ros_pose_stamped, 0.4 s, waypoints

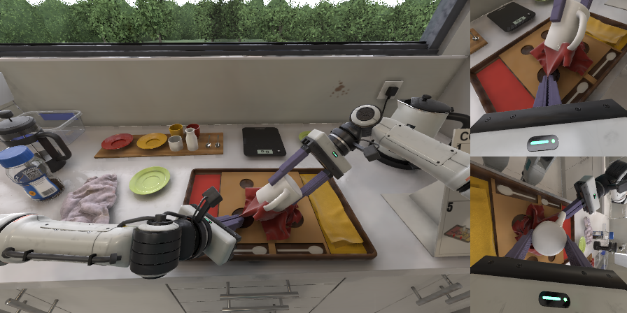R 472 -151 86, -24 72 -65, 22 69 69, 76. L 424 -25 26, 55 -48 -68, -65 -76 1, 2. Base. Head -3 39. Camera 154 -5 464, 78 -4 -63, -5 -100 0
right_pose: {position: {x: 0.4723, y: -0.1514, z: 0.0860}, orientation: {x: -0.055, y: -0.905, z: -0.390, w: 0.158}}
right_gripper: {position: 0.0756}
left_pose: {position: {x: 0.4244, y: -0.0247, z: 0.0264}, orientation: {x: 0.862, y: -0.315, z: 0.372, w: 0.140}}
left_gripper: {position: 0.0022}
base: {forward: 0.0000, left: 0.0000, turn_left: 0.000}
head: {pan: -0.053, tilt: 0.680}

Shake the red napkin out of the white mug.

right_pose: {position: {x: 0.4797, y: -0.1638, z: 0.0820}, orientation: {x: -0.063, y: -0.902, z: -0.398, w: 0.153}}
right_gripper: {position: 0.0667}
left_pose: {position: {x: 0.4195, y: -0.0044, z: 0.0124}, orientation: {x: 0.876, y: -0.305, z: 0.352, w: 0.124}}
left_gripper: {position: 0.0000}
